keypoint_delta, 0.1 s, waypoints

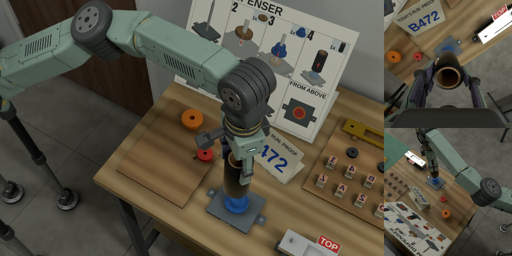R 62 792 438, 0 100 0, 32 0 -95, 56. Camera 1005, -3 83 55, 100 4 0

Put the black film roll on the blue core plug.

R499530500506499493500499509
